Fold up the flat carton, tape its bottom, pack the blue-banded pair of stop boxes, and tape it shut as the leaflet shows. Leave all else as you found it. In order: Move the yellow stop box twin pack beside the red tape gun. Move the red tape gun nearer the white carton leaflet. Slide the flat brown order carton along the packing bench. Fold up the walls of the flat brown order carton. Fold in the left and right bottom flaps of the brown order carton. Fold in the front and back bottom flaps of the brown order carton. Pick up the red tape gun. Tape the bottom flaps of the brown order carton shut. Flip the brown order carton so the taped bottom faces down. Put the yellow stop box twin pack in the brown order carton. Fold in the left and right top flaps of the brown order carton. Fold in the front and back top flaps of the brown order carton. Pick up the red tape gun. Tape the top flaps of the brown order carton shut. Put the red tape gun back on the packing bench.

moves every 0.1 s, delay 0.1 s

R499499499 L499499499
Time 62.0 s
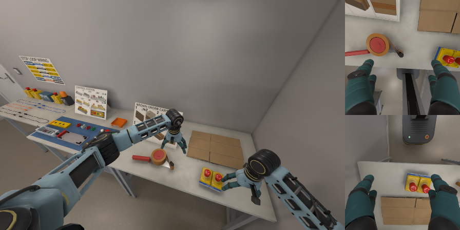C538 R574643300500600500403500525112t519434631i519566631m481566631r481434631e604603231 L502640353500600500597500475111t519566631i519434631m481434631r481566631e438585310 E514539

E490506
E466519
E439535
E424543
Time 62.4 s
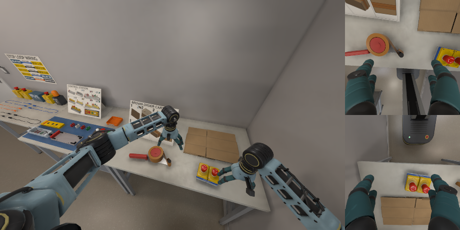C540 R569642306500600500402500518112t519434631i519566631m481566631r481434631e604602239 L493639354500600500598500482111t519566631i519434631m481434631r481566631e433584306 E510541

E431539
hold
hold
hold
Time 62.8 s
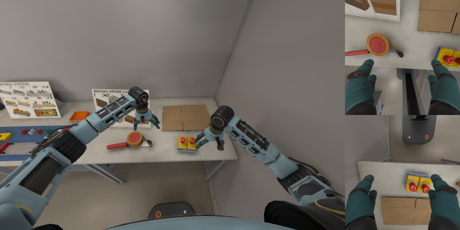C549 R547639324500600500400500492112t519434631i519566631m481566631r481434631e598599268 L461636350500600500600500508111t519566631i519434631m481434631r481566631e415581288 E495549

hold
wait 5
Re499504502 Le500503501
R500499499e499507503 Le500506502
Re499511505 Le499508502
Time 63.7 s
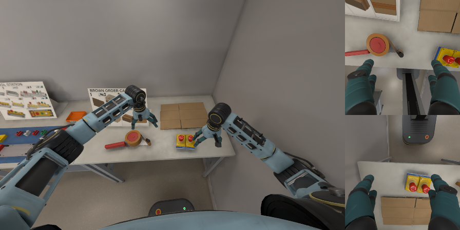C549 R546639324500600500400500490112t519434631i519566631m481566631r481434631e598599270 L460636349500600500600500510111t519566631i519434631m481434631r481566631e415581287 E494550

Re499513506 L500498499e499510503
Re499516507 Le499512503
Re498518508 Le499514504
Re498520509 Le499515504
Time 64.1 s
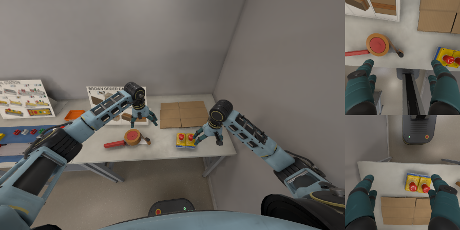C549 R546634324500600500400500490112t519434631i519566631m481566631r481434631e598598271 L460631349500600500600500510111t519566631i519434631m481434631r481566631e414579288 E494550

Re497522510 Le499516504
Re498521512 Le500517505
Re502517514 Le500518505
Re506511516 Le501518505
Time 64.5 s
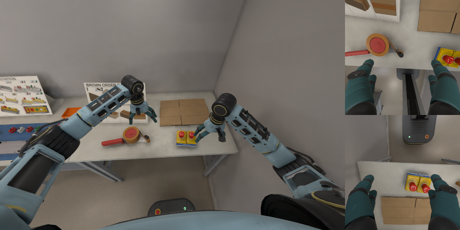C549 R546625324500600500400500490112t519434631i519566631m481566631r481434631e598597275 L460622349500600500600500510111t519566631i519434631m481434631r481566631e413577289 E494550

Re509506517 Le501517505
Re510503517 Le501517505
Re509503516 Le502517505
R502501500
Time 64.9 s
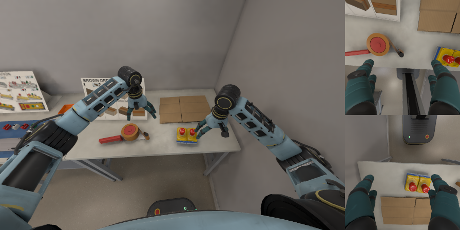C549 R546618324500600500400500490112t519434631i519566631m481566631r481434631e600592278 L460613349500600500600500510111t519566631i519434631m481434631r481566631e414573291 E494550

hold
hold
hold
hold
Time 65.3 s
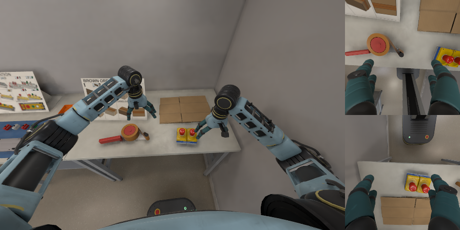C549 R546618324500600500400500490112t519434631i519566631m481566631r481434631e600592278 L460615349500600500600500510111t519566631i519434631m481434631r481566631e414573290 E494550

L501500498
L504501498500500498500
L510502496500500494500
L519504493499500487500e497506497
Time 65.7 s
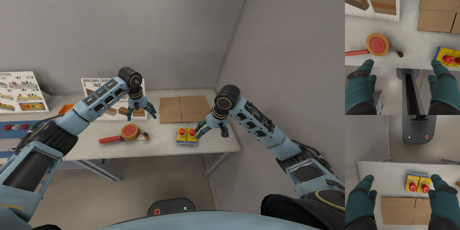C549 R546618324500600500400500490112t519434631i519566631m481566631r481434631e600592278 L460616349501600500600499510111t519566631i519434631m481434631r481566631e414574290 E494550

L529506490498500480500e494508494
L540505487497499472500e491510492
L550500484496497464500e489512489
L557492481494494457500e487514486
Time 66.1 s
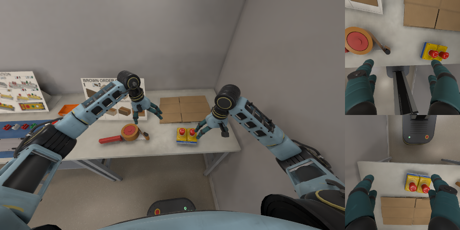C549 R546618324500600500400500490112t519434631i519566631m481566631r481434631e600592278 L470617346523597497597478510111t519566631i519434631m481434631r481566631e412576288 E494550

L561480480491490450500e485516483
L559465482488485445500e483518479
L553449487484479440500e482520476
L540436496479472437500e480520473
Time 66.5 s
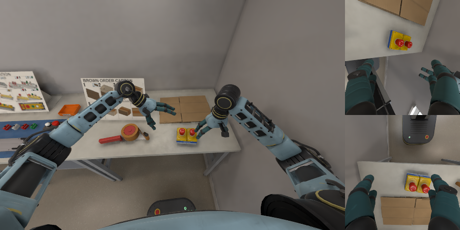C549 R546618324500600500400500490112t519434631i519566631m481566631r481434631e599592278 L490610340569572494571434524111t519566631i519434631m481434631r481566631e407580284 E494550

L523427509473466435500e480520470
L503426524467460435500e483521469
L482434538460456436500e486521468
L461454550452453440500e489522467
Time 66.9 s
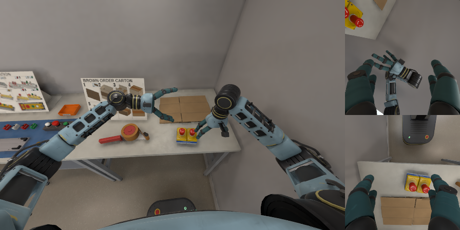C549 R546618324500600500400500490112t519434631i519566631m481566631r481434631e599592278 L499586344598512515500421561111t519566631i519434631m481434631r481566631e401586275 E494550

L443485555444451445500e491522467
L432523551435452451500
L430562537427454459500e492519465
L436594513420459466500e492516465
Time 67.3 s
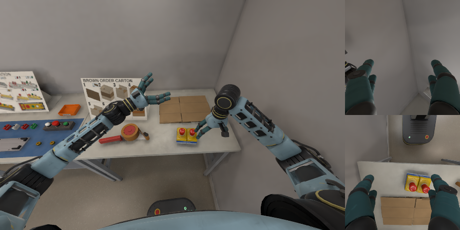C549 R546618324500600500400500490112t519434631i519566631m481566631r481434631e599592278 L481581362574485566432487572111t519566631i519434631m481434631r481566631e396591265 E494550

L446608489415465469500e493511469
L451589478415467465500e493503482
L454549478419464459500e493493498
L457511478425460457500e492485511
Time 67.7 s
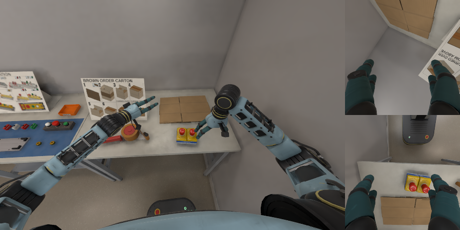C549 R546618325500600500400500490112t519434631i519566631m481566631r481434631e599592278 L462611363544535582422561516111t519566631i519434631m481434631r481566631e393595255 E494550

L464486473431460459500e493481518
L473474463436462463500e494481518
L480466454441466469500
L485462447446471476500
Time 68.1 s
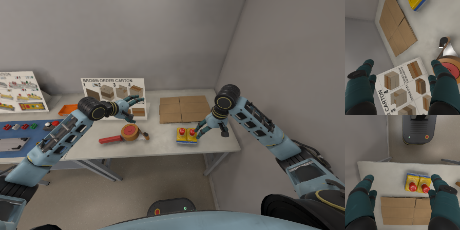C549 R546618325500600500400500490112t519434631i519566631m481566631r481434631e599592278 L450610354538572558466569436111t519566631i519434631m481434631r481566631e391590258 E494550

L488460445451476482500
L489461445457480488500
L489463449463484493500
L489468454469488496500e499489510
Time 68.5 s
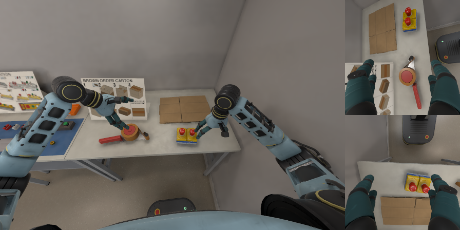C549 R546618324500600500400500490112t519434631i519566631m481566631r481434631e599592278 L446598336542587527499530405111t519566631i519434631m481434631r481566631e389585262 E494550

L489473462476492499500e500492509
L491479470482495500500e501495507
L494485480488497500500
L497491488
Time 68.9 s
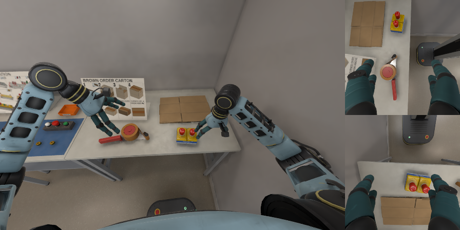C549 R546618325500600500400500490112t519434631i519566631m481566631r481434631e599592278 L443590324542590508509505400111t519566631i519434631m481434631r481566631e388581264 E494550

L499496494496499500500
hold
hold
L500499499
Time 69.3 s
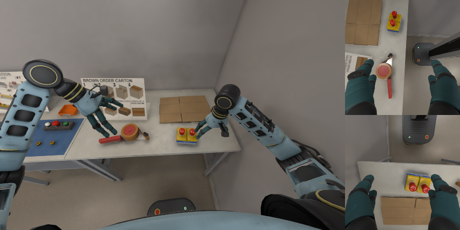C549 R546618325500600500400500490112t519434631i519566631m481566631r481434631e599592278 L442588322542591504510500400111t519566631i519434631m481434631r481566631e388581264 E494550

hold
R500501499 L500501499
R500507499e500507500 L500507499e501507501
R500516499e500515500 L500516499e501516501
R501525499e500523499 L500525499e500524500
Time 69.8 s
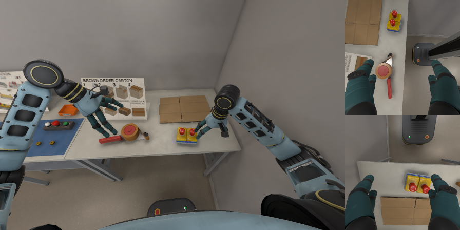C549 R546618325500600500400500490112t519434631i519566631m481566631r481434631e599592278 L442589322542591504510500400111t519566631i519434631m481434631r481566631e388580264 E494550

R501531499e501527499 L501531499e500528499
R501501499 L501500499
hold
L500497498
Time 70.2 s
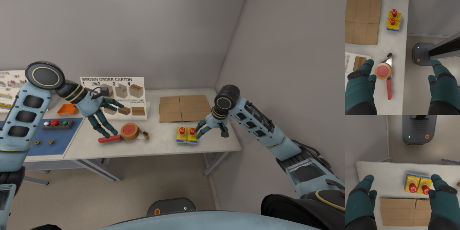C549 R546619324500600500400500490112t519434631i519566631m481566631r481434631e600592278 L442589322542591504510500400111t519566631i519434631m481434631r481566631e388581264 E494550

hold
hold
R501499499 B501501501
B504504509
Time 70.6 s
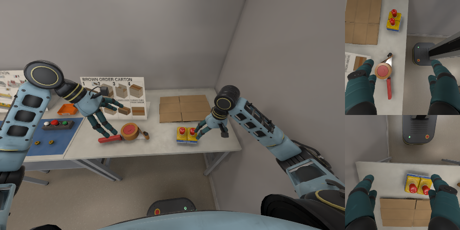C549 R546619324500600500400500490112t519434631i519566631m481566631r481434631e600592278 L442589322542591504510500400111t519566631i519434631m481434631r481566631e388581264 E494550

B510511521
B518518535
B524525548
B528531559
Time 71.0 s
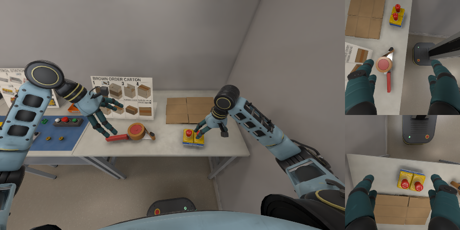C549 R545619325499600500400499490112t519434631i519566631m481566631r481434631e600592277 L441588323542591504510500400111t519566631i519434631m481434631r481566631e388581266 E494550

B532537567
B535540572
B536541576
B536542577
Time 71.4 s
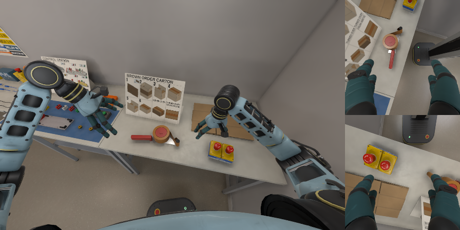C549 R545619324500600500400500490112t519434631i519566631m481566631r481434631e603592273 L442589322542591504510500400111t519566631i519434631m481434631r481566631e391581265 E494550

B536541576
R499499498 B534538571
B531534564
B526530555
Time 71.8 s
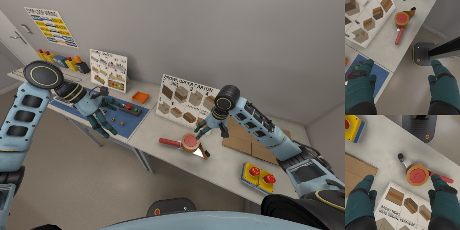C549 R546619324500600500400500490112t519434631i519566631m481566631r481434631e603592273 L442589322542590504510500400111t519566631i519434631m481434631r481566631e391581264 E494550

B521524544
B515516532
B509509518
hold
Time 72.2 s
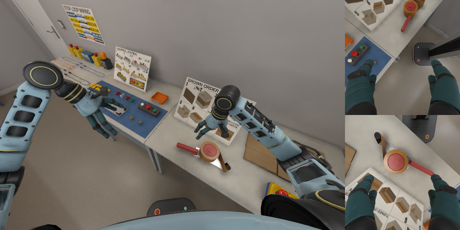C549 R546618324500600500400500490112t519434631i519566631m481566631r481434631e602592276 L442589322543590504510500400111t519566631i519434631m481434631r481566631e390581263 E494550

hold
hold
hold
hold
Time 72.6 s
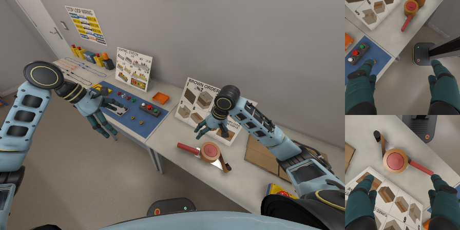C549 R545619324500600500400500490112t519434631i519566631m481566631r481434631e599592278 L442589322542591504510500400111t519566631i519434631m481434631r481566631e387581264 E494550

hold
R500504499e499505501 L500504499e500505501
R501512498e499513501 L501512498e500513501
R501522498e500522500 L501521498e501522500
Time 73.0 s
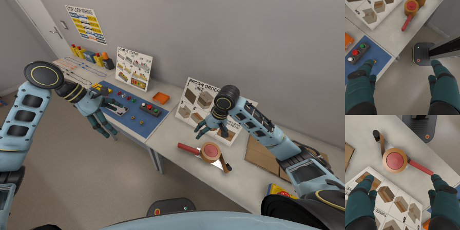C549 R546619324500600500400500490112t519434631i519566631m481566631r481434631e600592278 L442589322542591504510500400111t519566631i519434631m481434631r481566631e388580264 E494550

R501528499e500526500 L500528499e501527500
R500530499e500528500 L500530499e501529500
R500527499e499528501 L500527499e501528501
R500518499e499522502 L500518499e501521502
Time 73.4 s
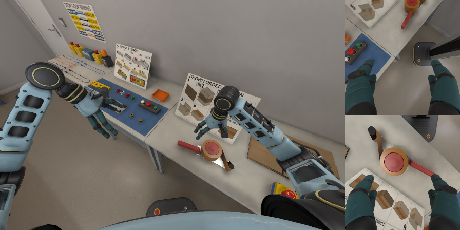C549 R546620324500600500400500490112t519434631i519566631m481566631r481434631e600591278 L442590322542591504510500400111t519566631i519434631m481434631r481566631e388580264 E494550

hold
hold
L501501498
hold
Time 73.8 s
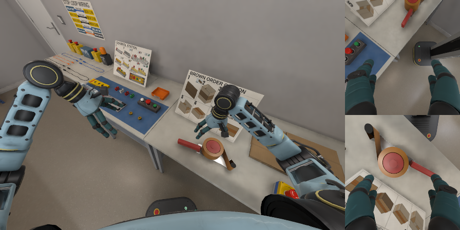C549 R545618324500600500400500490112t519434631i519566631m481566631r481434631e599592278 L442589322542591504510500400111t519566631i519434631m481434631r481566631e388581264 E494550

hold
L500500499
R500495499e501496504
R500476499499503500500e507477515
R502456498497505500500e514458523
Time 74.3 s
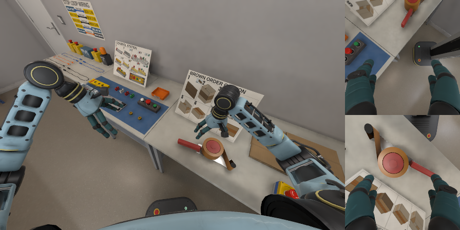C549 R545618325500600500400500490112t519434631i519566631m481566631r481434631e599592278 L442589322542591504510500400111t519566631i519434631m481434631r481566631e388581264 E494550

R509447493496507500500e520450519
R518452485495507500500e526449507
R531466474495506500500e537450485
R542479465495505500500e546448464
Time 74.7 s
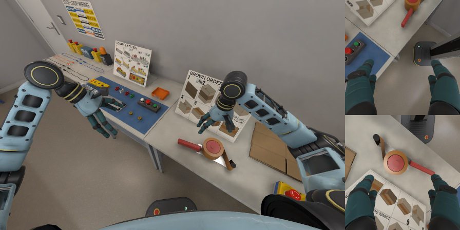C549 R547605323500600497400500496112t519434631i519566631m481566631r481434631e605579283 L442589322542591504510500400111t519566631i519434631m481434631r481566631e388581264 E494550

R551490458495504500500e548446446
R555495454494502500500e545440433
R556498453494500500500
R556499453494498500500
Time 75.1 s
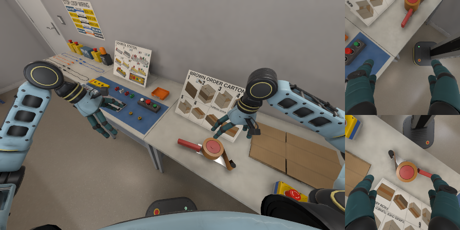C549 R561600311500600493400500500112t519434631i519566631m481566631r481434631e620561269 L442589322542591504510500400111t519566631i519434631m481434631r481566631e388581264 E494550

R555499452494496500500
R556499452495494500500
R556498452495492500500
R556498452495490499500
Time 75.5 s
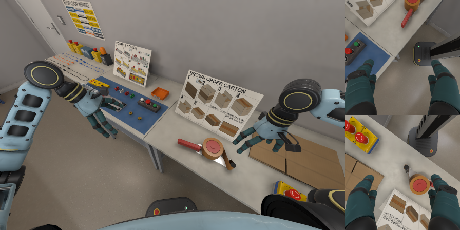C549 R579600297500599487400500497112t519434631i519566631m481566631r481434631e625538243 L442589323542591504510500400111t519566631i519434631m481434631r481566631e388581264 E494550

R555498453495487499500
R555499453495485499500
R555500453495482499500
R555500453495480498500
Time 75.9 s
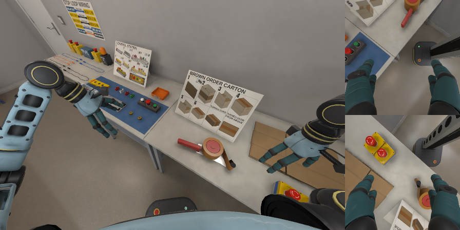C549 R597599282502598482401500484112t519434631i519566631m481566631r481434631e617524221 L442589323542591504510500400111t519566631i519434631m481434631r481566631e388581265 E494550

R554499453495478497500e473496456
R552501455495477497500e476504460
R546507460495476497500e484517465
R538516466496476497500e491537467
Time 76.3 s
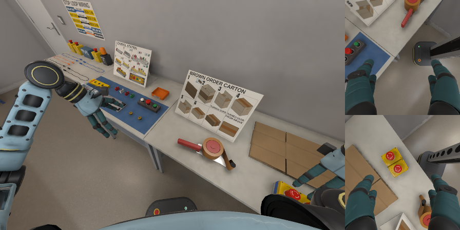C549 R614600268508597479408500462112t519434631i519566631m481566631r481434631e608522206 L442589323542591504510500400111t519566631i519434631m481434631r481566631e388581265 E494550

R527528476496475497500e498536477
R517540484496475496500e503521492
R508549491496474496500
R503550496497476496500
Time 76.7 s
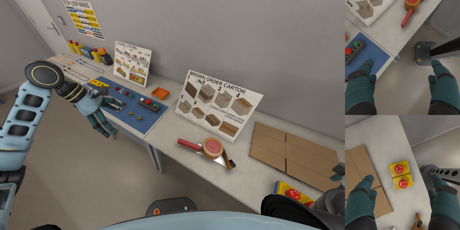C549 R625607259516596479421500439112t519434631i519566631m481566631r481434631e605531198 L442589323542591504510500400111t519566631i519434631m481434631r481566631e388581265 E494550

R499537499498483497500
R499520499499490498500
hold
hold
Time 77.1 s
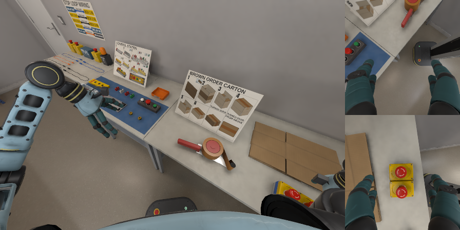C549 R626620258523595480435500424112t519434631i519566631m481566631r481434631e609531202 L442589323542591504510500400111t519566631i519434631m481434631r481566631e388581264 E494550

hold
hold
hold
R499519500
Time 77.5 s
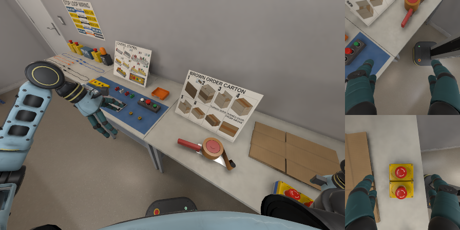C549 R626621258524595480437500423112t519434631i519566631m481566631r481434631e609531202 L442589323542591504510500400111t519566631i519434631m481434631r481566631e388581265 E494550

R499537501e516512516
R499552501e522518524
R500555501e522522525
R500548500e519518525
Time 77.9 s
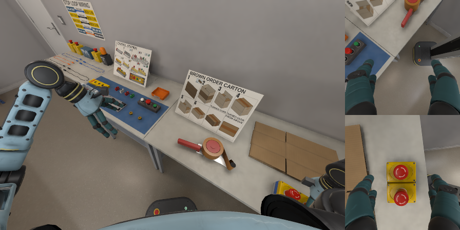C549 R626634258524595480436500423112t519434631i519566631m481566631r481434631e615535209 L442589323542591504510500400111t519566631i519434631m481434631r481566631e388581265 E494550

R499538499501499500500e514514521
R498530498e510512517
R498525498
R499517499
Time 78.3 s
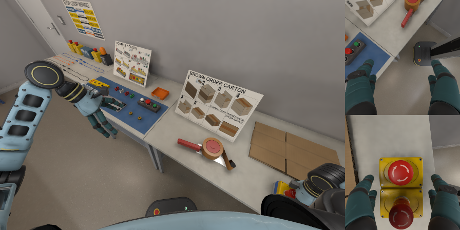C549 R626645258524595480437500423112t519434631i519566631m481566631r481434631e618539214 L442589323542591504510500400111t519566631i519434631m481434631r481566631e388581265 E494550

hold
hold
Rt500506500i500494500m500494500r500506500
Rt500512500i500488500m500488500r500512500
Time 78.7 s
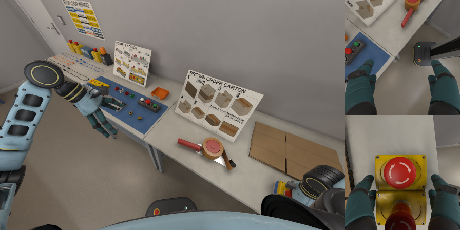C549 R625648258524595481437500422112t519435631i519565631m481565631r481435631e620541216 L442589323542591504510500400111t519566631i519434631m481434631r481566631e388581265 E494550

Rt500512500i500488500m500488500
Rt500511500i500489500m500489500r500504500
Rt500504501i500493502m500493502r500508502
Rt500518502i500471502m500471502r500530502
